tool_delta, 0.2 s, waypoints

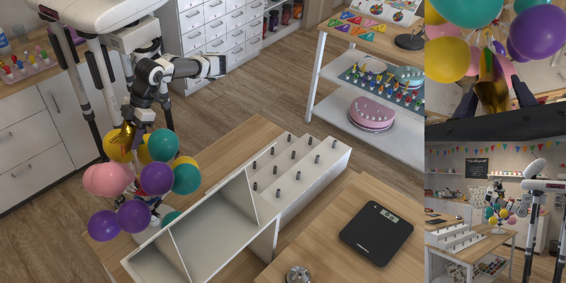R -290 756 793, -38 86 -33, 65 -1 -76, 56. Base. Camera 2004, -3 70 72, 100 5 0

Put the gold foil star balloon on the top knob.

R500500500500500500510 B500500500
